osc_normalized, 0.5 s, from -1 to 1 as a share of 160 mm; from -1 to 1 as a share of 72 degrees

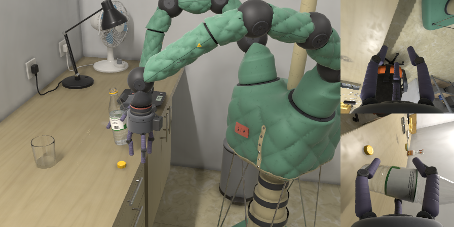R 560 -284 118, 77 58 -25, -2 42 91, 81. L 603 -61 140, 0 -1 -100, -99 -15 0, 52. Camera 1110 799 773, -52 -73 -44, -82 57 2

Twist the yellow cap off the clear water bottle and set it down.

[0.394, 0.119, 0.030, 0.224, 0.153, 0.005, -0.34, 0.009, 0.157, 0.095, 0.000, 0.000, 0.000, -0.02]
